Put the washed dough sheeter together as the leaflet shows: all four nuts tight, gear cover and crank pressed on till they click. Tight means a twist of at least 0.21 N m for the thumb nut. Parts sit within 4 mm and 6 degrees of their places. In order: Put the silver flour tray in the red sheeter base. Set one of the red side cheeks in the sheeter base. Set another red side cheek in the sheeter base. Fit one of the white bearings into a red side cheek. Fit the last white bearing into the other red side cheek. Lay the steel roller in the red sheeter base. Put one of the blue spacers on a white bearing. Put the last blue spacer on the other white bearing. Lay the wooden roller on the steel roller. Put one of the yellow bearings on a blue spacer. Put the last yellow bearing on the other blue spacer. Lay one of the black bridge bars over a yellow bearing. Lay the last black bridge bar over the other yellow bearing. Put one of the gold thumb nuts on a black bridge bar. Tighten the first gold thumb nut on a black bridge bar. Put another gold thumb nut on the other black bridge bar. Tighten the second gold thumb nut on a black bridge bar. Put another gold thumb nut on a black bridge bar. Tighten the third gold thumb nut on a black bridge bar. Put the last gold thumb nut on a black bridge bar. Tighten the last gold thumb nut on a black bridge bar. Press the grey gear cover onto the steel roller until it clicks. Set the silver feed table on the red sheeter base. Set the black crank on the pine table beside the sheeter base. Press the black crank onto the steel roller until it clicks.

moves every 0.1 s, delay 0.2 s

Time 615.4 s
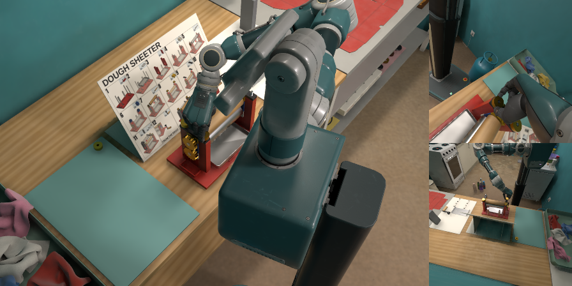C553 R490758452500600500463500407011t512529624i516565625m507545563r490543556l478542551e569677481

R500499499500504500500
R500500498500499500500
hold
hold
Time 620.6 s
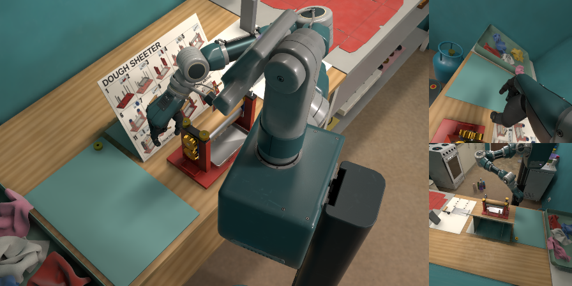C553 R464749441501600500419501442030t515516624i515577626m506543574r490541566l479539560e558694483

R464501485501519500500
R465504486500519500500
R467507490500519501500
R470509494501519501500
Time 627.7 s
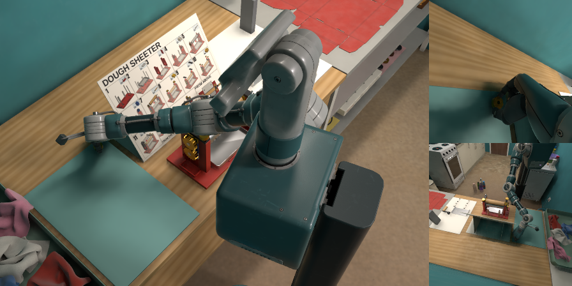C553 R403800473500600500464500593014t515525624i516564625m506544567r491540559l479540554e495734447

R499489493t502514497m500501498r499501498
R498480487
R496472482
R498468476501498500500m500500499r500502499l500501499
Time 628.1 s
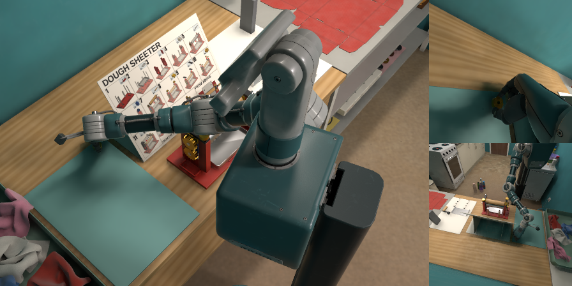C553 R402798472500600500464500593014t515525624i516564625m506544564r490541557l479541552e495734447

R502469468501494500500e505499506
R507472462500490499500
R509472460500489499500
R511473460500488499500
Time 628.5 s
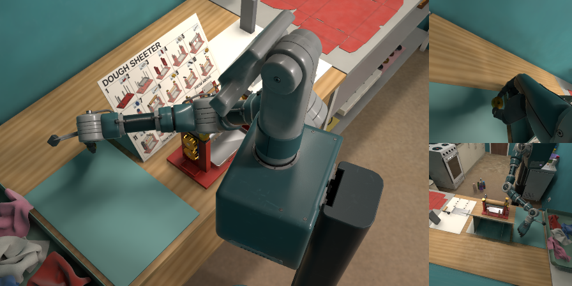C553 R402785461500600501459499591014t515526624i516565625m506545563r490543556l478542551e496734448

R513474463500489499500
R515476470499487499500
R516481479499484500500
R517485487500482500500t503514496
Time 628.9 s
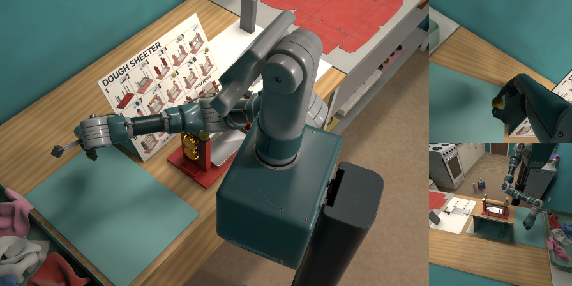C553 R407774446500600501445500584014t515526624i516565625m506545563r490543555l478542550e500735450

R517485492500482500500
R516485493500482499500e519490520
R517486492499481499500
R517487492499481500500
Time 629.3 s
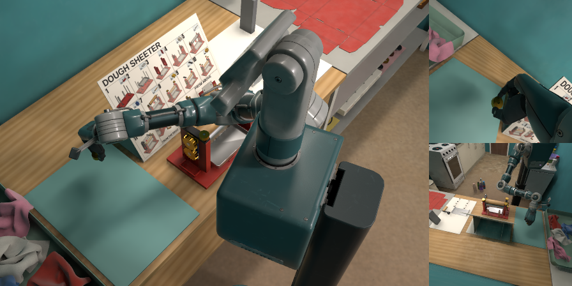C553 R414768442500600501427500568014t516526624i516565625m506545563r490543555l478542550e507734456

R518487492499481500500
R518487492500482500500
R518487492500482500500
R519487492500482500500
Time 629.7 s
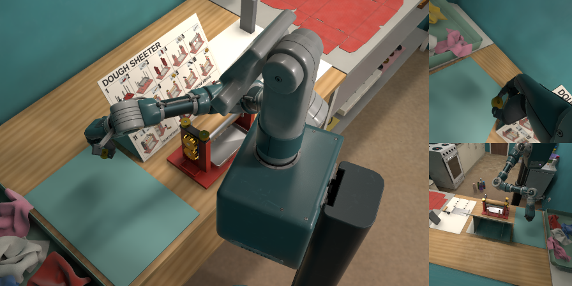C553 R421763439501600500411500546014t516526624i516565625m506545563r490543555l478542550e516730463

R519486493500482500500
R519486493500482499500
R518487493499481499500
R518487493499481500500
